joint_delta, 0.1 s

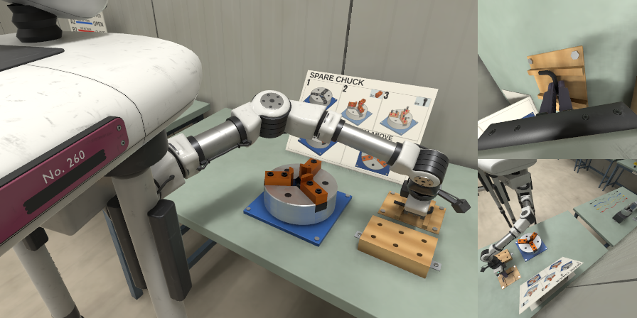R joints 29 102 111 71 102 72 1, 643 -583 875, 49 -13 -87, -84 22 -50, 7. Torso joints 608. Base. Camera -150 -406 1463, 79 33 -52, 36 -93 -4

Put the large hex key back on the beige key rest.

R500500500499499500501515
